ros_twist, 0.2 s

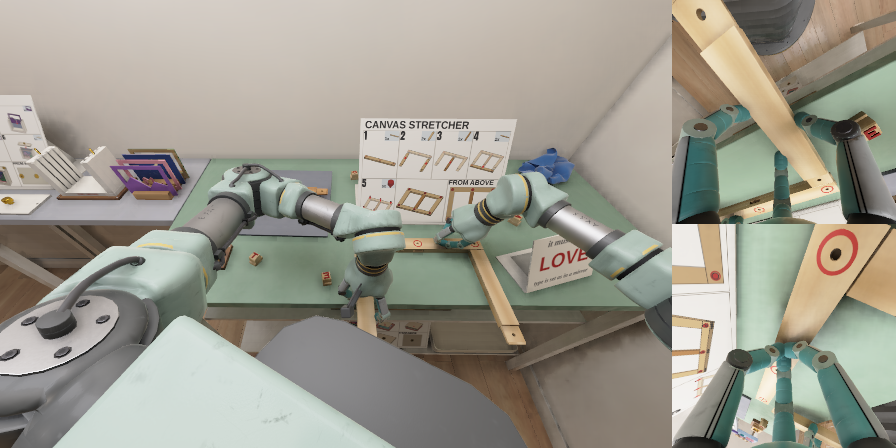R 602 -34 883, 9 37 -93, -96 -23 -18, 0, tips 0 -5 146, 4 3 147, -5 3 147. L 346 90 886, 0 0 -100, -44 90 0, 61, tips 0 22 147, 38 -27 147, -39 -27 147. Base. Head 27 48. Camera 96 35 1421, 59 30 -75, 45 -89 0

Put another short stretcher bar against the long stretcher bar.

right_twist: {linear: {x: 0.000, y: 0.000, z: 0.000}, angular: {x: 0.00, y: 0.00, z: 0.00}}
right_gripper: {position: 0.048}
right_thumb: {thumb_x: 0.000, thumb_y: 0.000, thumb_z: 0.000}
right_index: {index_x: 0.000, index_y: 0.000, index_z: 0.000}
right_middle: {middle_x: 0.000, middle_y: 0.000, middle_z: 0.000}
left_twist: {linear: {x: 0.000, y: 0.000, z: 0.000}, angular: {x: 0.00, y: 0.00, z: 0.00}}
left_gripper: {position: 0.046}
left_thumb: {thumb_x: 0.000, thumb_y: 0.000, thumb_z: 0.000}
left_index: {index_x: 0.000, index_y: 0.000, index_z: 0.000}
left_middle: {middle_x: 0.000, middle_y: 0.000, middle_z: 0.000}
cmd_vel: {linear: {x: 0.000, y: 0.000}, angular: {z: 0.00}}
head: {pan: 0.00, tilt: 0.00}
